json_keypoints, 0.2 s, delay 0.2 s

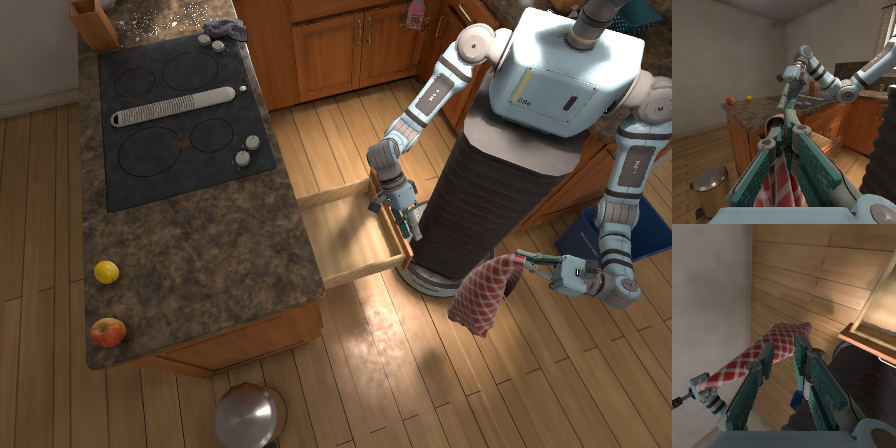R 463 -164 1083, 27 59 -76, -40 -65 -64, 25. L 439 96 1130, 10 -100 0, -100 -10 0, 2. Camera 923 -159 1970, -39 -20 -90, -45 89 0
{"right": {"points": [430.3, -234.4, 1174.7, 471.8, -149.2, 1097.7, 453.7, -178.3, 1068.8]}, "left": {"points": [427.0, 215.8, 1131.0, 428.0, 95.3, 1130.4, 449.6, 97.4, 1130.4]}}

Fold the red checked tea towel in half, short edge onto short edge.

{"right": {"points": [430.6, -234.8, 1174.6, 471.7, -149.3, 1097.7, 453.7, -178.5, 1068.8]}, "left": {"points": [427.0, 215.8, 1131.0, 428.8, 95.4, 1130.6, 448.7, 97.4, 1130.6]}}
